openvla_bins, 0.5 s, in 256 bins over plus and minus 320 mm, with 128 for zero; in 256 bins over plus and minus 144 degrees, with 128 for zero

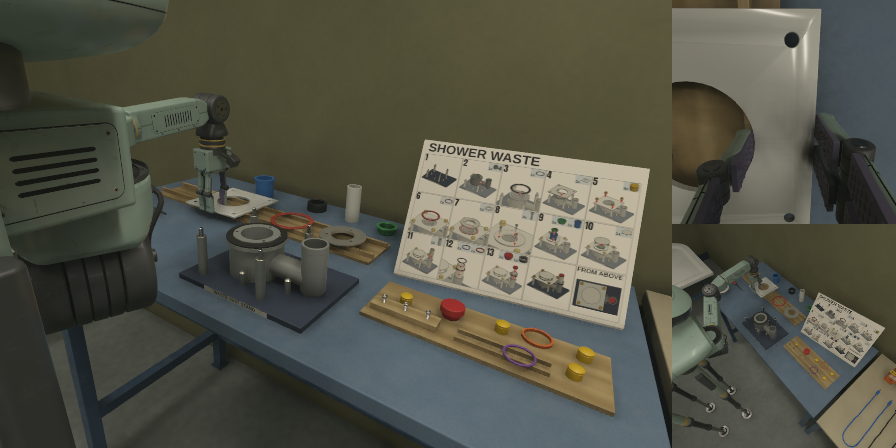R -326 -59 1060, -7 92 38, -51 29 -81, 45. Base. Camera 1252, 7 -93 -37

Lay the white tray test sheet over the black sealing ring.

128 125 126 128 128 128 75 128 128 128
